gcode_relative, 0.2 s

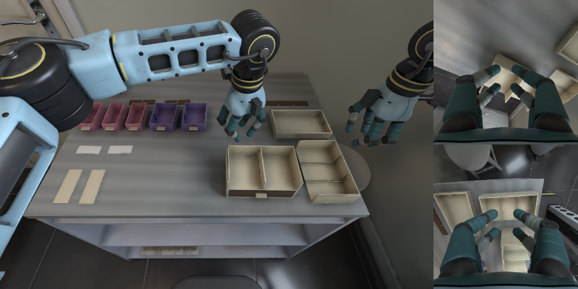R 435 -338 167, -1 1 -100, -100 4 1, 24, tips 19 -20 131, 19 20 131, -19 20 131, -19 -20 131. L 463 -59 154, 1 0 -100, 46 -89 0, 17, tips 19 17 131, 19 -16 131, -19 -17 131, -19 16 131. Base. Head 0 53. Camera 128 -2 536, 60 0 -80, 0 -100 0

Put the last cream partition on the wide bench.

T2 G91 G1 X-15.8 Y-15.8 Z0.6 A0.1 B0.0 C-7.5 S17.3
